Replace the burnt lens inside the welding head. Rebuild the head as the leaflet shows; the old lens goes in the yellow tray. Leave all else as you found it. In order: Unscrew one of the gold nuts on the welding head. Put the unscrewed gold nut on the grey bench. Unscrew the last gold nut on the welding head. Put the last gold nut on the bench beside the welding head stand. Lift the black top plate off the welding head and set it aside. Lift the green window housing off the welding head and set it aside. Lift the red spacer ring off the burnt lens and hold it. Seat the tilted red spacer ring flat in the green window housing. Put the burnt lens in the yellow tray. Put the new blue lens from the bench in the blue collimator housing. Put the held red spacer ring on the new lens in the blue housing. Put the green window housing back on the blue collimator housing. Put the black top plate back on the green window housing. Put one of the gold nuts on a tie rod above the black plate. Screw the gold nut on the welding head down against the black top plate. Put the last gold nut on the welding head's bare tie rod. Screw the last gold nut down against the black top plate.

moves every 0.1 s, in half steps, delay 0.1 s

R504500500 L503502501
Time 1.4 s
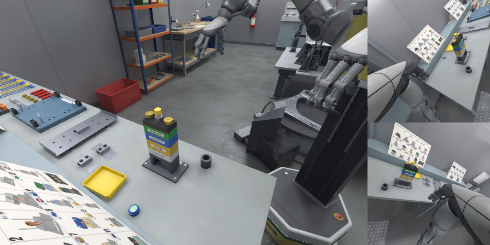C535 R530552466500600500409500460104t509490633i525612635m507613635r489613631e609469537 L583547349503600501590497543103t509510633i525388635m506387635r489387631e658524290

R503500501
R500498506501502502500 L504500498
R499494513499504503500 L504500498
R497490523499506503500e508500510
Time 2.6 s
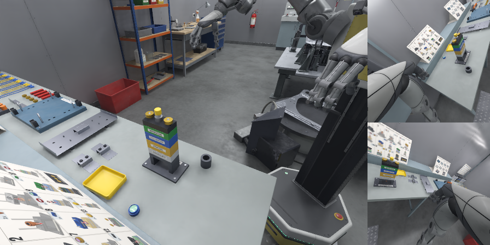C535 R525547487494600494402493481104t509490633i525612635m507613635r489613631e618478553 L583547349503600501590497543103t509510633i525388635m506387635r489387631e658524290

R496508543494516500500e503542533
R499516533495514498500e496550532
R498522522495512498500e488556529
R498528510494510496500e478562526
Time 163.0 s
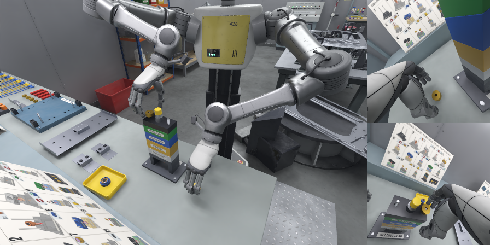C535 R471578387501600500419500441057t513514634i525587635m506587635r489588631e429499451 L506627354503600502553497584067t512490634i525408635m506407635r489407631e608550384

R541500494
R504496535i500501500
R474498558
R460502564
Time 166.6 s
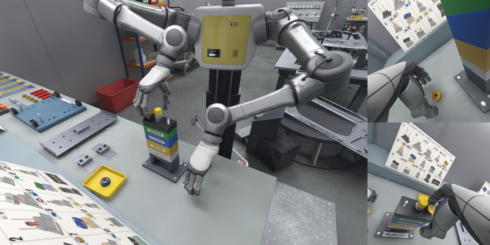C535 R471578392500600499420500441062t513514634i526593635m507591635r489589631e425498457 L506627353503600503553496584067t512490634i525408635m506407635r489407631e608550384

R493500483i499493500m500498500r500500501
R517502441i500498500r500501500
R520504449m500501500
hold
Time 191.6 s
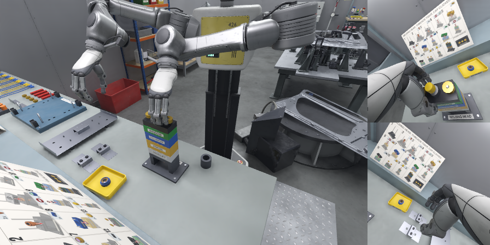C535 R418567405501600500444500417047t513519634i525582635m506582635r489582631e406498508 L483577379501600503521497598057t513486634i525413635m506412635r489412631e581519386

L563502511e519498494
L508502525e471498508
L460502529e428504519
L433500526e406504528
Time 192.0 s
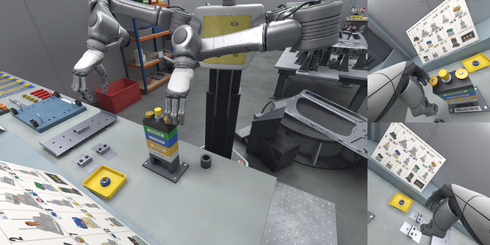C535 R418567404500600500444500417047t513519634i525582635m506582635r489582631e406497508 L488577381501600502520497598060t513486634i524406635m506412635r489412632e584519385

L428502519e407500532
L439502510i500505500
L478498494i500501500m501505499
L534498473m500501500r501504499
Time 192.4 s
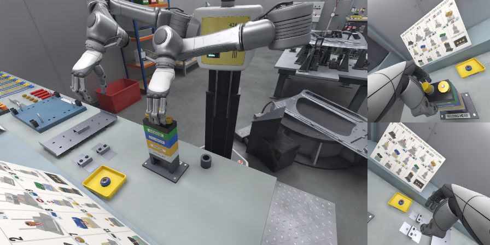C535 R417568404501600500444500417047t513519634i525582635m506582635r489582632e406498508 L476578382502600503521497598057t513486634i525413635m507412635r489411632e573518389

L576500469
L592502488
L563504511r500499500
L506502526
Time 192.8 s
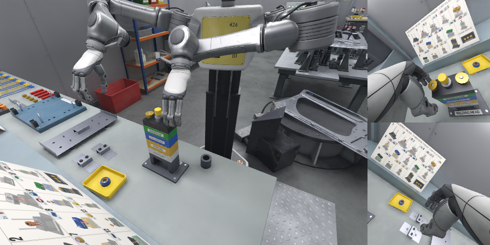C535 R419567404500600500444500417047t513519634i525582635m506582635r489582631e406498508 L491578379500600503521497598057t513486634i525413635m506412635r489412631e588519384

L458500528e426496520
L433500526e406498528
L429500521e409498531
L440500512i500504500
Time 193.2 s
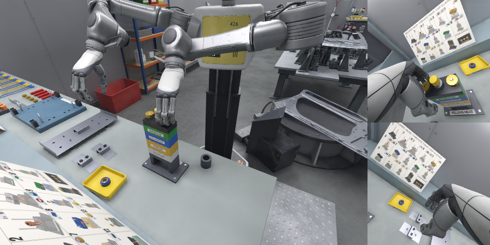C535 R417568404501600500444500417047t513519634i525582635m506582635r489582631e406498508 L479578383502600503520497598059t513486634i525412635m506409636r488408631e576518388

L479498496i500501500m501505499r501504500
L534500473m500501500r500505500
L576502469i500499500r500501500
L592502486m500499500
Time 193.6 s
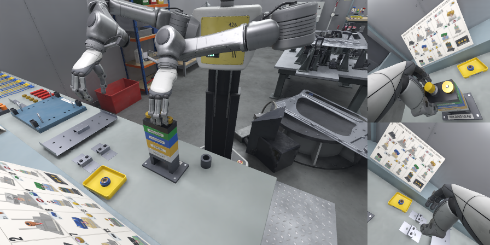C535 R418568405501600500444500417047t513519634i525582635m506582635r489582631e406498508 L483578379501600503521497598057t513486634i525413635m506413635r489412631e581519386

L564502508
L508502525e473494507
L460500529
L433500526
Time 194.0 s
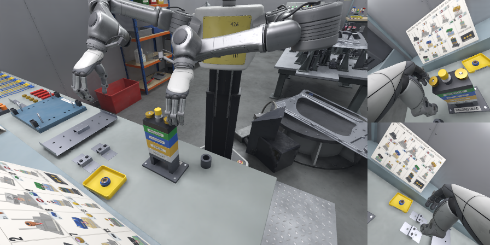C535 R418567404500600500444500417047t513519634i525582635m506582635r489582631e406498508 L488578381501600503520497598061t513486634i524406635m507412635r489412631e583518385

L428502519i501508500
L439500510
L478498494i500501500m500505500
L534498473m500501500r501504500e506500498
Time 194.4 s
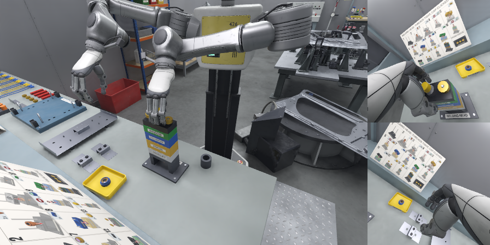C535 R417568404501600500444500417047t513519634i525582635m506582635r489582631e406498508 L475578382502600503521497598057t513486634i525413635m507412635r489411631e573519389

L576500469r500501500e543500484
L590504489e550500484
L563504511e519502494
L508502525e469502509
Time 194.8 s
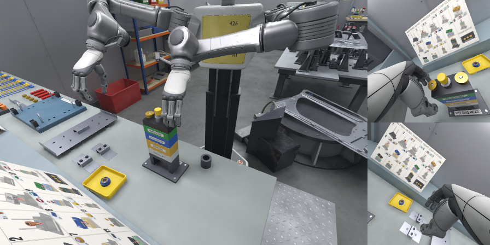C535 R419567404500600500444500417047t513519634i525582635m506582635r489582631e406497507 L491578379500600502521497598057t513486634i525413635m507412635r489412631e587519384

L460502529e432500519
L433500526
L429500521
L440500512i501505500
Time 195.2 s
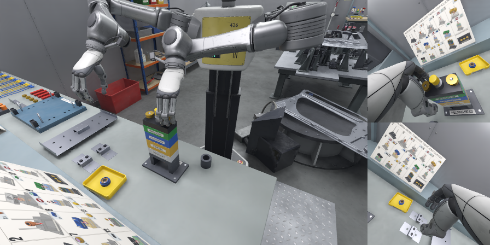C535 R418568404501600500444500417047t513519634i525582635m506582635r489582631e406498508 L480578383502600503520497598059t513486634i525412635m506409636r488408631e576519388

L478500494i500501500m500505499
L533498471m500501500r501505500
L578500468r500501500e543496484
L592502488i500499500
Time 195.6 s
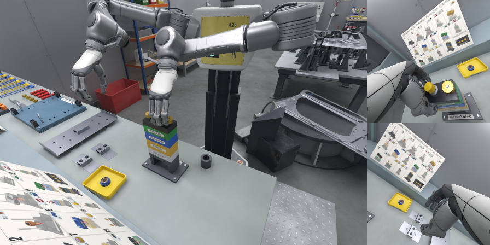C535 R418567405500600500444500417047t513519634i525582635m506582635r489582631e406498508 L483578379501600503521497598057t513486634i525413635m507413635r489412631e581519386

L563502511r500499500
L506502526
L458500528
L433500526
